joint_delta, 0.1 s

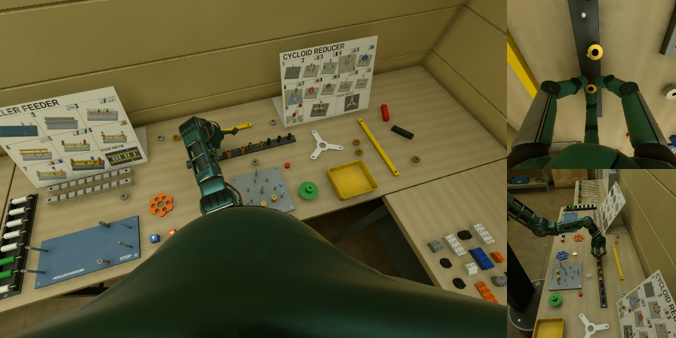R joints -17 30 67 -27 -67 -135, 588 111 39, 0 0 -100, -92 40 0, 14, tips 0 -16 153, 12 7 153, -14 8 153. Torso joints 716. Base. Camera 95 -5 792, 48 -4 -88, -8 -100 0

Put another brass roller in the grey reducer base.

R500499535506471484486t500515491i479488486m520489487 B500500500
